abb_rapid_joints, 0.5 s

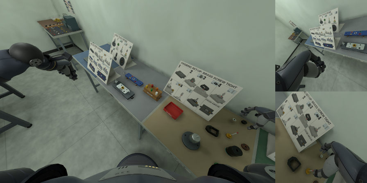R joints 37 120 -75 115 69 -16 42, 325 -587 202, 0 0 -100, 94 -35 0, 66, tips 15 6 124, 24 87 125, 6 88 125, -10 40 66, -22 39 60. L joints 98 77 -89 117 67 -73 53, 519 360 331, 0 -1 -100, -99 -17 0, 0, tips 15 -45 123, 24 -50 125, 6 -51 125, -10 -43 56, -22 -42 51. Torso joints 821. Base. Head 0 50. Camera 127 0 678, 64 0 -77, 0 -100 0
T_ROB_R: MoveAbsJ [36.5,120.1,-75.4,114.6,69.5,-16.3,42.1], vmax, fine, tool0;
T_ROB_R: g_MoveTo 66.3;
T_ROB_R: Set_thumb [15.1,6.2,124.4];
T_ROB_R: Set_index [24.1,87.3,125.5];
T_ROB_R: Set_middle [6.3,87.6,125.2];
T_ROB_R: Set_ring [-10.1,40.5,65.7];
T_ROB_R: Set_little [-21.6,39.1,59.8];
T_ROB_L: MoveAbsJ [98.4,76.7,-89.3,116.6,66.9,-73.2,52.9], vmax, fine, tool0;
T_ROB_L: g_MoveTo 0.0;
T_ROB_L: Set_thumb [14.7,-44.7,123.2];
T_ROB_L: Set_index [23.8,-50.1,125.0];
T_ROB_L: Set_middle [5.8,-50.8,124.6];
T_ROB_L: Set_ring [-9.9,-42.6,55.9];
T_ROB_L: Set_little [-21.7,-41.7,50.9];
Set_torso [820.5];
Set_base [0.0,0.0,0.0];
Set_head [0.0,49.9];

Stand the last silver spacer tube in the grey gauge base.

T_ROB_R: MoveAbsJ [29.5,114.7,-69.2,101.7,95.0,-14.8,17.1], vmax, fine, tool0;
T_ROB_R: g_MoveTo 59.2;
T_ROB_R: Set_thumb [15.1,9.3,124.4];
T_ROB_R: Set_index [24.1,84.3,125.5];
T_ROB_R: Set_middle [6.3,84.6,125.2];
T_ROB_R: Set_ring [-10.1,40.5,66.7];
T_ROB_R: Set_little [-21.1,39.2,59.3];
T_ROB_L: MoveAbsJ [98.5,76.6,-89.2,116.8,66.9,-73.4,53.1], vmax, fine, tool0;
T_ROB_L: Set_thumb [16.7,-58.7,117.5];
T_ROB_L: Set_index [21.4,-42.3,121.6];
T_ROB_L: Set_middle [5.4,-44.4,121.4];
T_ROB_L: Set_ring [-10.0,-42.8,55.6];
T_ROB_L: Set_little [-21.4,-41.7,50.9];
